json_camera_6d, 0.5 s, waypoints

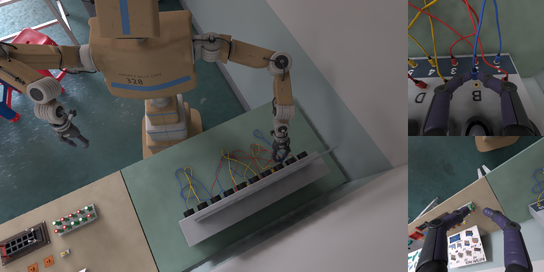R -515 39 1022, -2 53 85, 99 14 -6, 25, tips 0 -21 146, 0 21 147. L 392 117 1261, 21 72 67, 90 -41 15, 6, tips 0 9 145, 0 -13 144. Base. Camera 2144, 1 -35 -94
{"right": {"position": [-0.515, 0.039, 1.022], "rotation": [0.146, -0.840, 0.523, 0.989, 0.136, -0.057], "gripper": 0.025, "thumb": [0.000, -0.021, 0.146], "index": [0.000, 0.021, 0.147]}, "left": {"position": [0.392, 0.117, 1.261], "rotation": [-0.382, -0.566, 0.730, 0.900, -0.408, 0.154], "gripper": 0.006, "thumb": [0.000, 0.009, 0.145], "index": [0.000, -0.013, 0.144]}, "base": [0.000, 0.000, 0.000]}

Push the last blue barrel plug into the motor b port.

{"right": {"position": [-0.515, 0.039, 1.022], "rotation": [0.146, -0.840, 0.523, 0.989, 0.136, -0.057], "gripper": 0.024, "thumb": [0.000, -0.020, 0.146], "index": [0.000, 0.021, 0.147]}, "left": {"position": [0.401, 0.127, 1.255], "rotation": [-0.378, -0.568, 0.732, 0.902, -0.403, 0.153], "gripper": 0.000, "thumb": [0.000, -0.008, 0.136], "index": [0.000, 0.010, 0.132]}, "base": [0.000, 0.000, 0.000]}
